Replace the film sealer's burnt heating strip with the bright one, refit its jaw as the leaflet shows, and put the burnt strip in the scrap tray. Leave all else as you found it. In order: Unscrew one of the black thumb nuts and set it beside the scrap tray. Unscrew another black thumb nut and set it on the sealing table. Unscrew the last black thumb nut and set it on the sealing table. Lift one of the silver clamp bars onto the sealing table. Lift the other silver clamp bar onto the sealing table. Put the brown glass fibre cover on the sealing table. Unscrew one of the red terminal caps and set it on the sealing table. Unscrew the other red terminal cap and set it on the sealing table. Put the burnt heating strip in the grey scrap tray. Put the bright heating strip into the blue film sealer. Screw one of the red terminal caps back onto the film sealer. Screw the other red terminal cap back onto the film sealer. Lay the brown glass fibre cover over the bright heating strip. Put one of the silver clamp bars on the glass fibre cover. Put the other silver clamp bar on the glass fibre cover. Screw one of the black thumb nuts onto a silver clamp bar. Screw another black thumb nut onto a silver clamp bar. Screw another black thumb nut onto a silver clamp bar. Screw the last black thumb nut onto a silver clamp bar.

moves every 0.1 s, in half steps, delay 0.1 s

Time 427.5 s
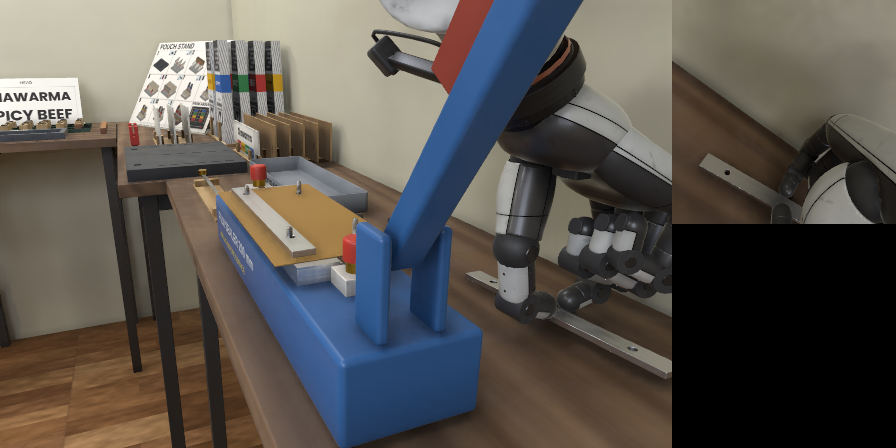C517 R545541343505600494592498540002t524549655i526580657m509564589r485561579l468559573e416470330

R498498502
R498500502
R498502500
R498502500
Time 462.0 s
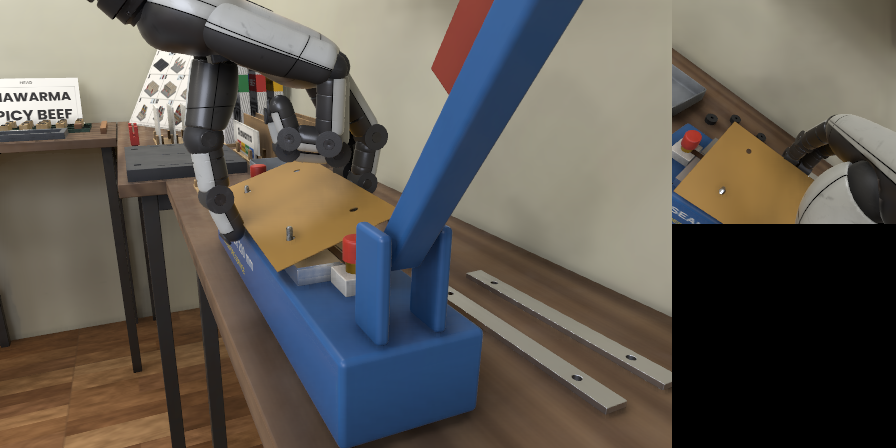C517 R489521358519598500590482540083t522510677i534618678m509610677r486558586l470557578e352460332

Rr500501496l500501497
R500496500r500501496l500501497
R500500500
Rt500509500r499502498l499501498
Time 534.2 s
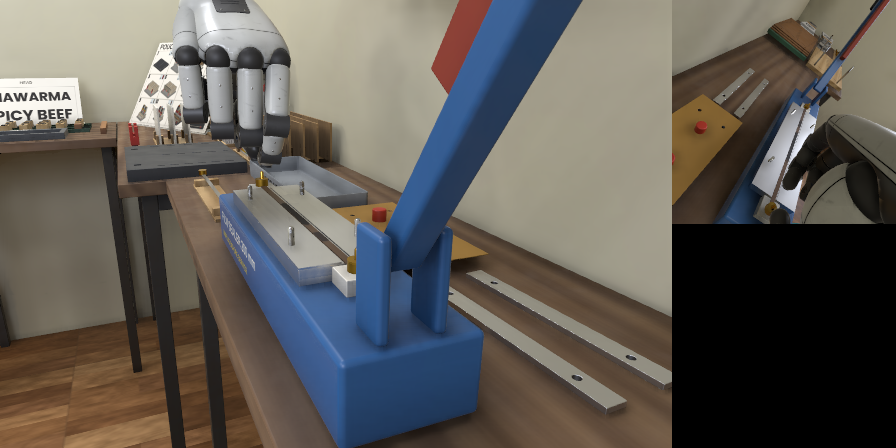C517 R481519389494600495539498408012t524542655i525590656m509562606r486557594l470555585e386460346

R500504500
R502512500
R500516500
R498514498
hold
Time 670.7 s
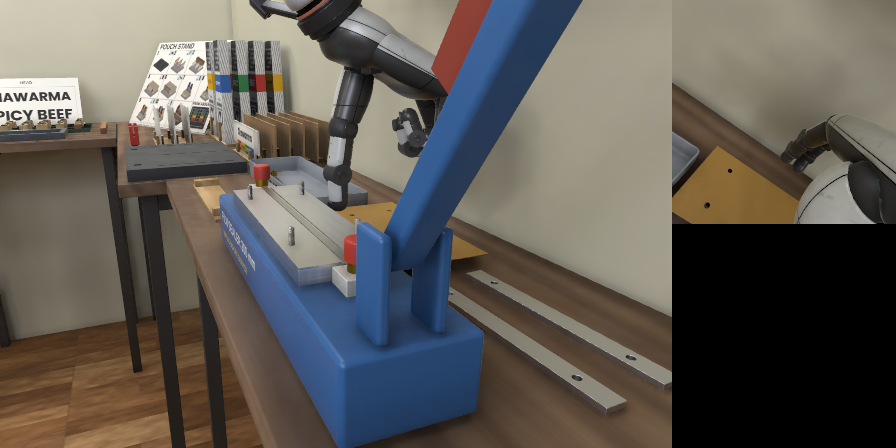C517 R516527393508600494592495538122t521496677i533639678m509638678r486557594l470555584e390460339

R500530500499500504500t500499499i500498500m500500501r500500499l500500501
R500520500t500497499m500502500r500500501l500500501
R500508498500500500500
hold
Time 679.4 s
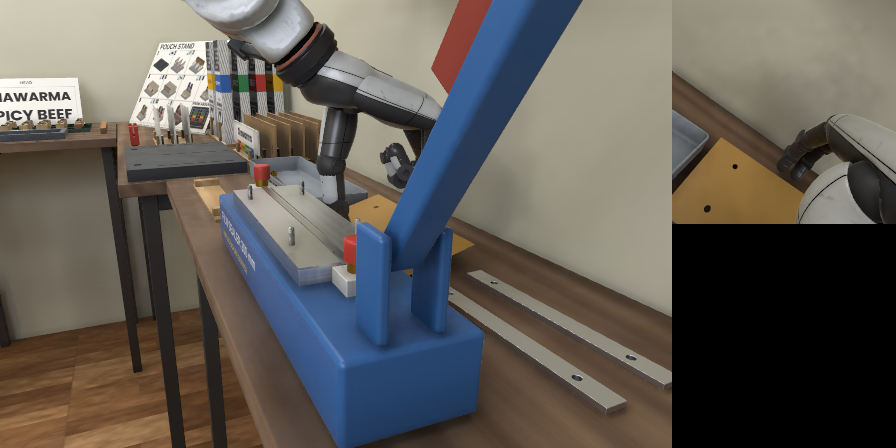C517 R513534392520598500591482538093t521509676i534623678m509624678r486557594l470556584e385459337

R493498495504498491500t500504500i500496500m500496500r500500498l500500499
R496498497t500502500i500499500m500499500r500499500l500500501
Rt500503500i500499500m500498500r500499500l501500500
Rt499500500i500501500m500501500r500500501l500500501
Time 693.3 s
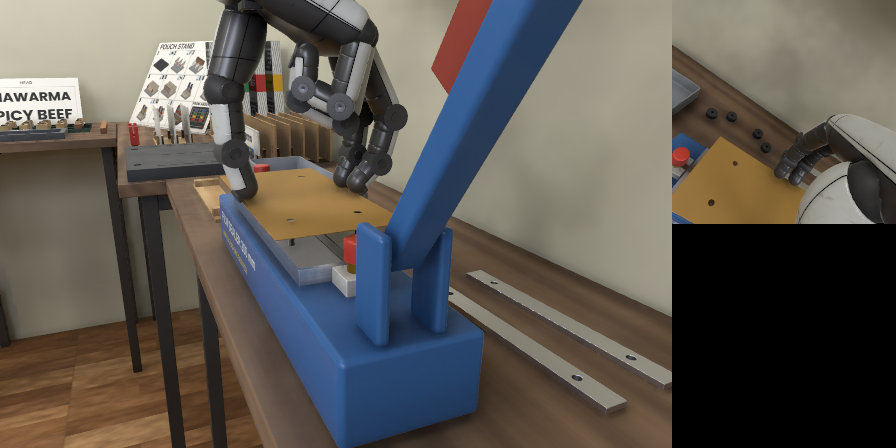C517 R491515359505600493594498535074t521518677i534611678m509616678r485561579l469560572e361458331

hold
R500504500
hold
R498504500
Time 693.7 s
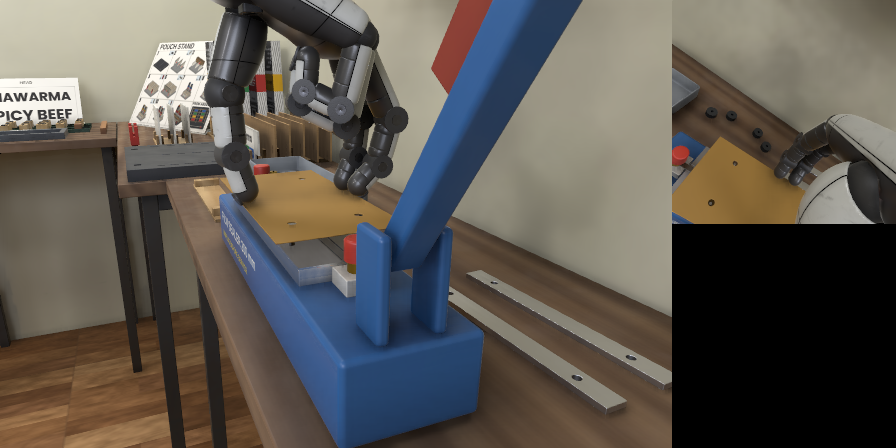C517 R492515359505600493594498535074t521518677i534611678m509616678r485561579l469560572e361458331

hold
R498502498
hold
hold
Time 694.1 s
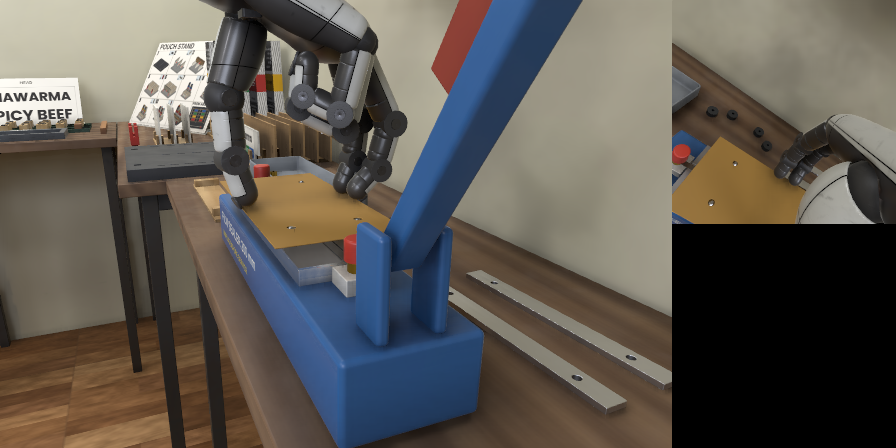C517 R491516358505600493594498535074t521518677i534611678m509616678r485561579l469560572e361458331

hold
R500500500
R500502500
hold
R500502500
R500502500
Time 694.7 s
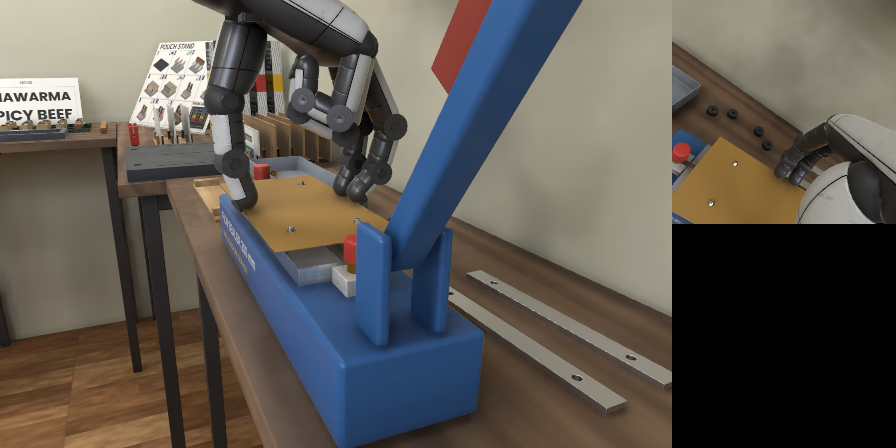C517 R492517358505600493594498535074t521518677i534611678m509616678r485561579l469560572e361458331

R500502500
R500502500
R500502500
R498502500
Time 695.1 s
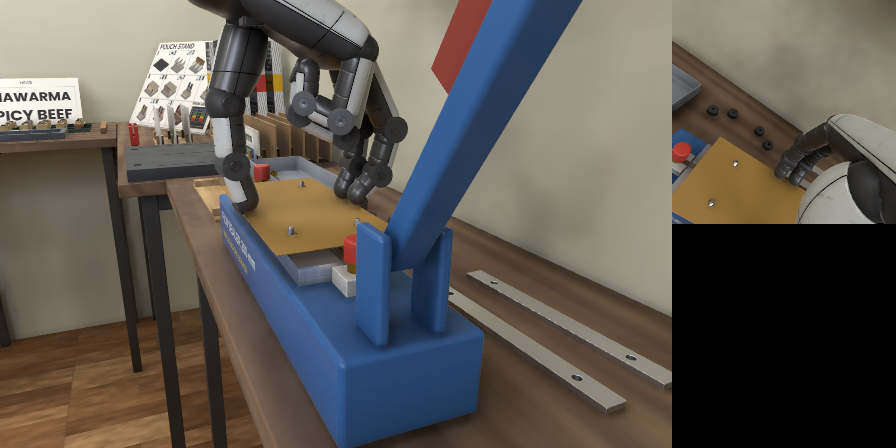C517 R492517359505600493594498535074t521518677i534611678m509616678r485561579l469560572e361458331

R498502500
hold
R500500500
R502502500
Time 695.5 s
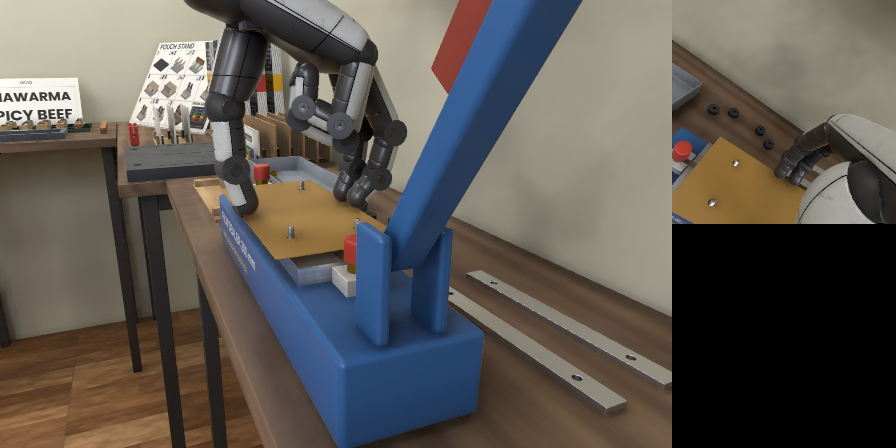C517 R492518359505600493594498535074t521518677i534611678m509616678r485561579l469560572e361458331

R502504500
R500504500
R500498500
hold
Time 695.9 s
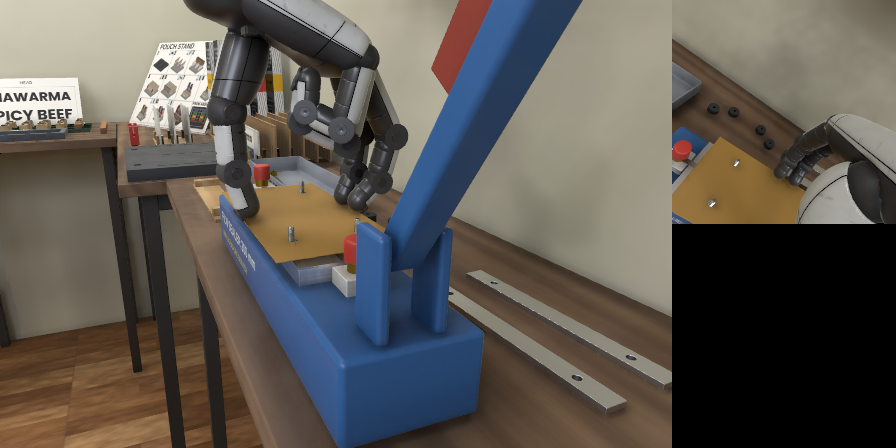C517 R492519359505600493594498535074t521518677i534611678m509615678r485561579l469560572e362458331

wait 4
R498498500
hold
R498502498
R498504498
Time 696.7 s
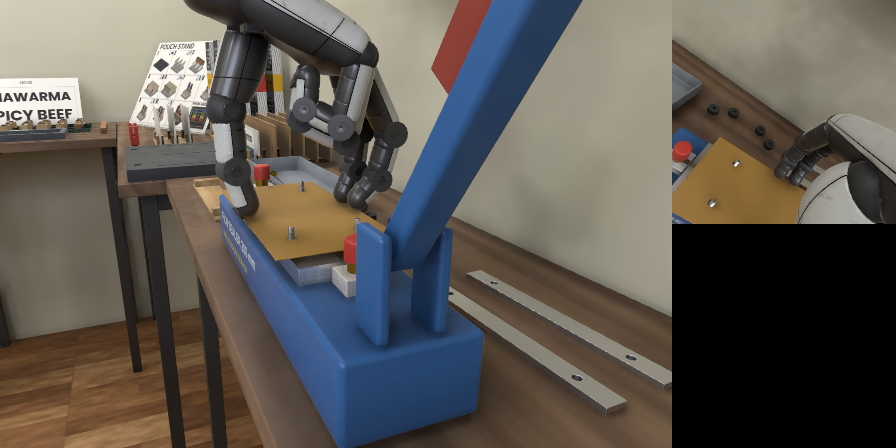C517 R492518359505600493594498535074t521518677i534611678m509615678r485561579l469560572e361458331

R498502498
R498500498
hold
hold
hold
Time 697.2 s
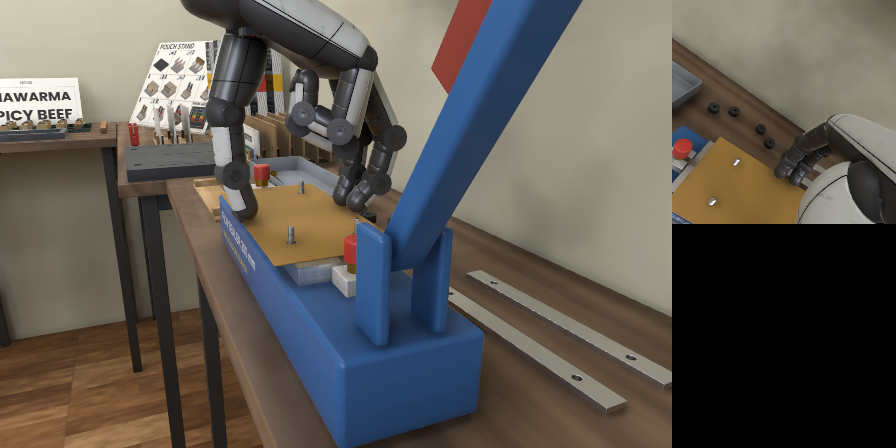C517 R491519358505600493594498535074t521518677i534611678m509616678r485561579l469560572e361458331

Rt500507500i499498500m500497500r500500501l501499501
Rt500501500i500504500m500502500r500499502l501498505
Rt500494500i500510500m500506500r500498507l501497509
Rt500491500i500511500m500507500r500498507l501497509
Ri500508500
Rr500500503l501499503
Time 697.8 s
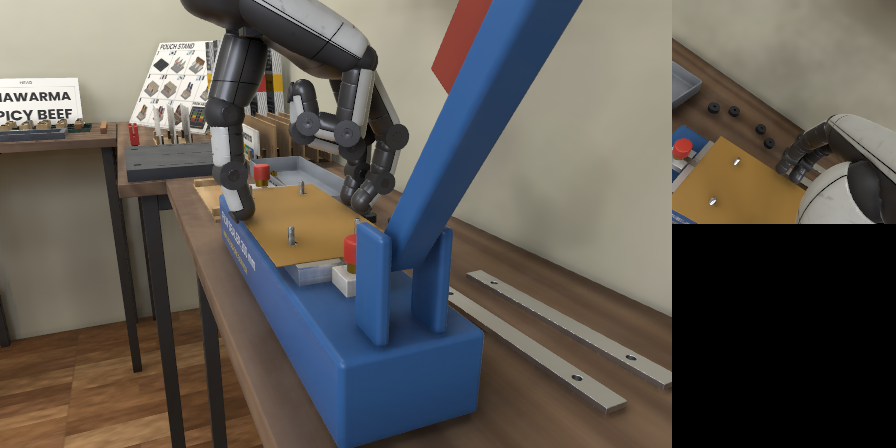C517 R492519358505600493594498535086t521513677i534620678m509621678r486559587l470556581e361458331

Rr500500503l500500502
Rr500500503
Rr500500503
Rr500499502
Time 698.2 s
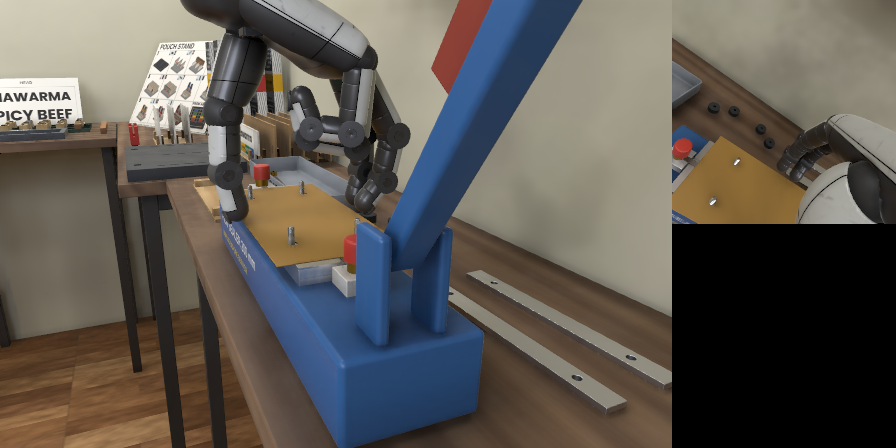C517 R491519358505600493594498535092t521510677i534623678m509623678r486559591l469555584e361458331

Rr500499502
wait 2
R498494498
R500490498
R502484498
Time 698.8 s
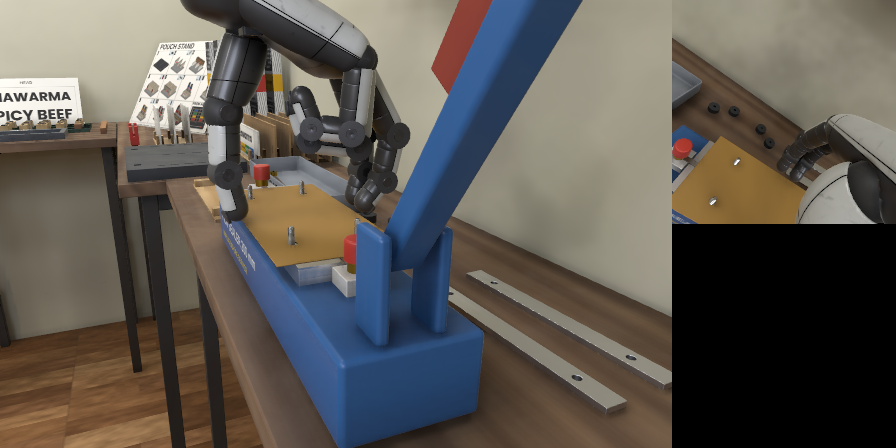C517 R491519358505600493594498535092t521510677i534623678m509623678r486558594l469556584e361458331

R503480496
R507476493
R514474492
R516478493
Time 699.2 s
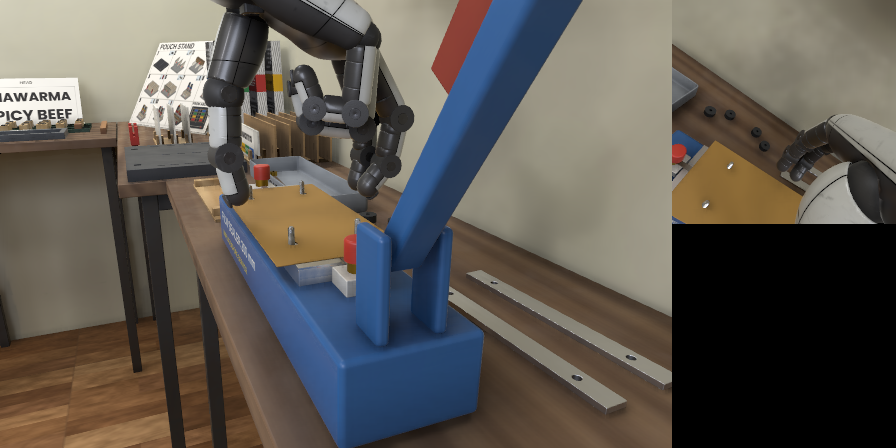C517 R492515358505600493594498535092t521510677i534624678m509623678r486558594l469556584e362458332

R516482493
R511488496
R507490497
hold
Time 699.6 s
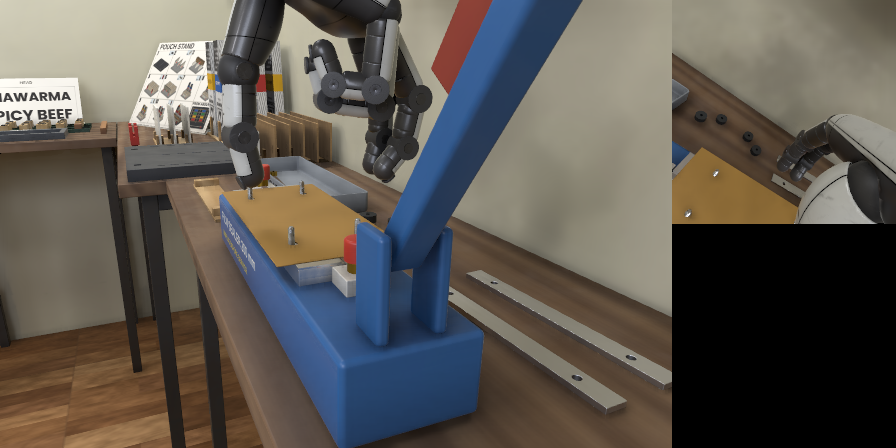C517 R496511356504600493593498535092t521510677i534624678m509623678r486558594l469556584e365458332

hold
R500500500
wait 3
Rt500499500i499501500m500499500
Rt500494501i497507501m499482494
Rt500485500i493516500m498452471
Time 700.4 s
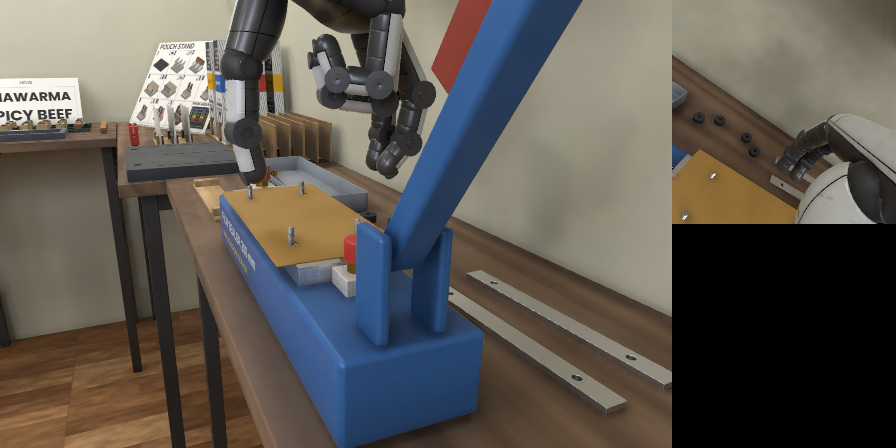C517 R496510356505600493594498535092t521510677i534624678m509623678r486558594l469556584e366458332

Rt500480499i491519499m499446446
Rt500482498i491515497m502465444
hold
Ri498503499m501496487
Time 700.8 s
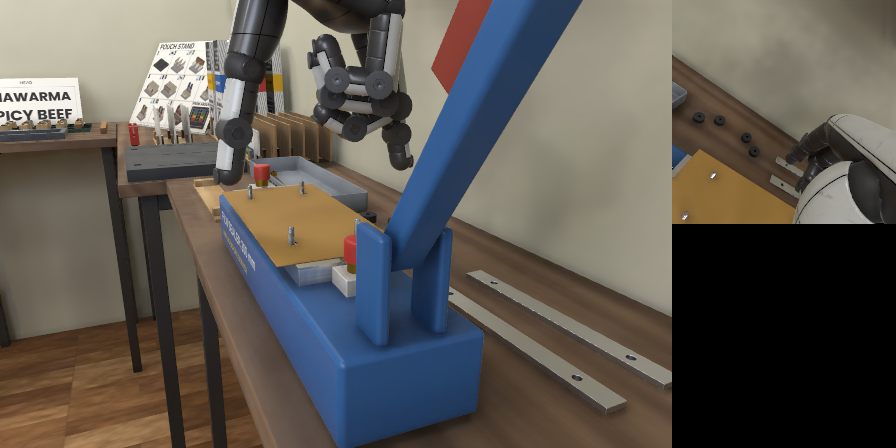C517 R496510356505600493594498535096t521487676i524646677m508564623r486558594l469556584e366458332

Rm500500492
hold
Rt500504501i500499500
R503500496t501510502i500494502
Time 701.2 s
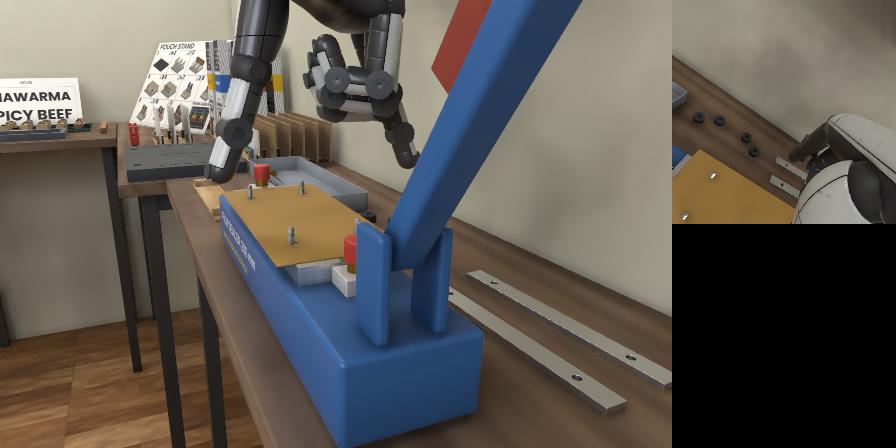C517 R496510356505600493594498535100t521484675i521649676m509562606r486558594l469556584e366458332

R509500494t501514502i500489502
R520502490t500511501i500485501
R531502485i500488500
R540500483500498500500i500490500
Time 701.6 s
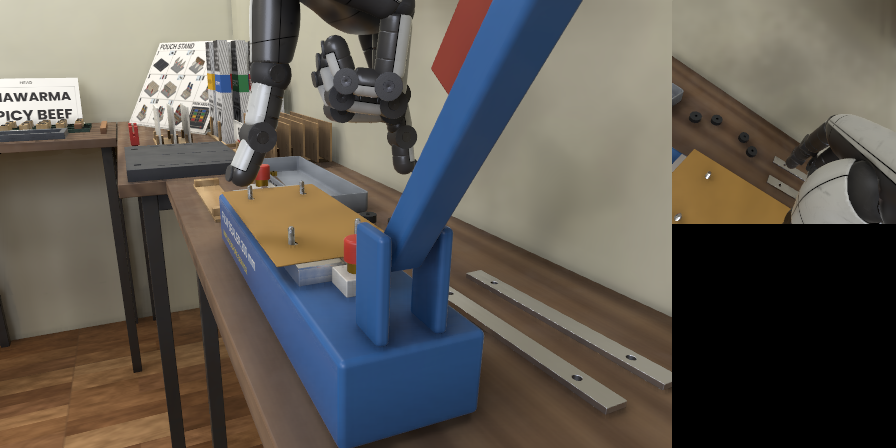C517 R498511355504600493594498535080t521497677i522635679m509562605r486558594l469556584e368458332

R548500480t500495498i500489500
R555500478500498498500t500487498i500489500
R557502478500498498500i500490500
R555502478500498498500i500489493
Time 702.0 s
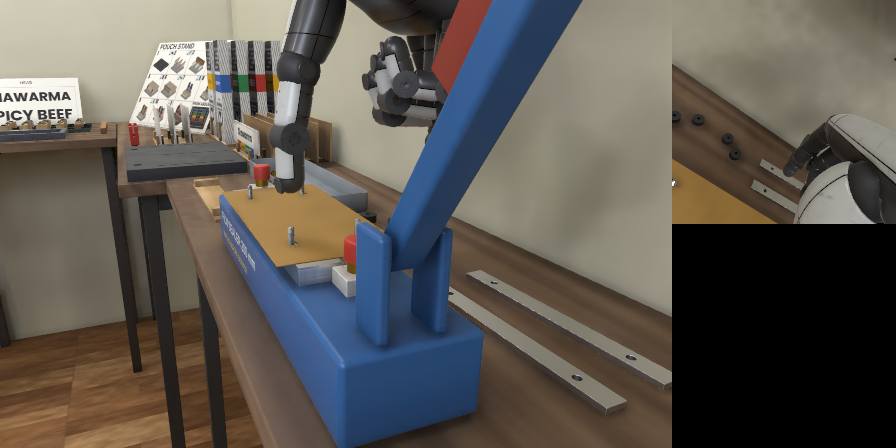C517 R509511351504600493593499537076t521494677i522621678m509562605r486558594l469556584e378458332

R553504477500498498500i500489487
R548512480500498498500i502489480
R544526484500498498500i502489486
R539536489500498498500i502489493
